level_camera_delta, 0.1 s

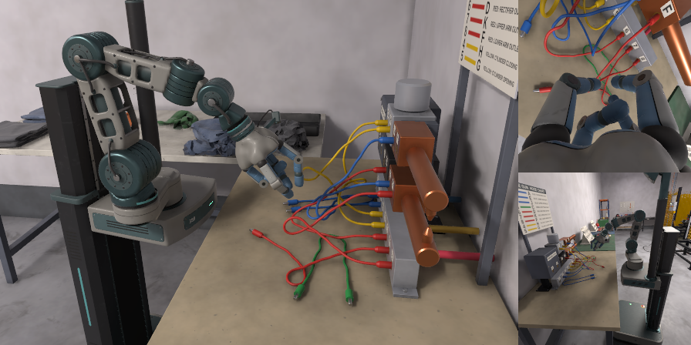R 54 421 934, 58 82 -3, -3 -1 -100, 26, tips 0 -22 157, 28 0 157, 0 23 157, 23 0 98. Base. Camera 601, -1 38 93, 100 2 0

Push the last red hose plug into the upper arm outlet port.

R494511507497468529501i501500500m500500500r500500501 B500500500
